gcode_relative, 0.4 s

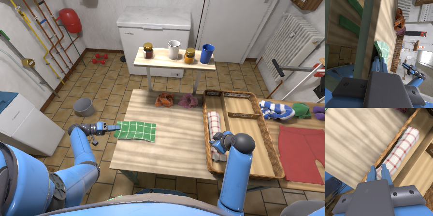R 411 -226 134, 40 14 -91, 72 -66 21, 18. L 488 327 29, 37 -84 -40, 0 -43 90, 3. Base. Head 6 54. Camera 103 8 818, 58 6 -81, 10 -99 0

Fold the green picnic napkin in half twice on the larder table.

T2 G91 G1 X-0.4 Y-15.9 Z31.4 A12.1 B0.1 C0.0 S3.3
